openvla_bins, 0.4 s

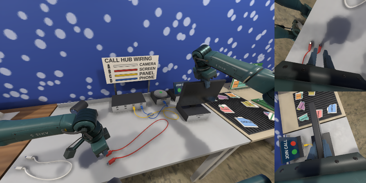R 411 -40 550, 50 69 53, 17 53 -83, 18. L -150 263 415, 7 82 57, -59 -43 69, 21. Base. Camera 504, 0 -85 -53

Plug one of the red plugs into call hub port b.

129 133 131 127 128 128 106 128 128 128 128 128 128 48 128 128 128
